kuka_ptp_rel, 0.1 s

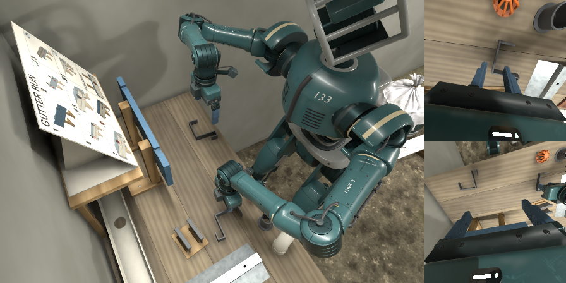R joints 92 47 -69 121 -77 108 -104, 360 -173 315, 0 0 -100, 0 100 0, 110. L joints 86 24 -108 103 -99 72 -105, 407 62 79, 0 0 -100, 9 100 0, 36. Torso joints 415. Base. Camera 667 425 1043, -29 -52 -80, -88 48 0

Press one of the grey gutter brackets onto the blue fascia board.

; hold
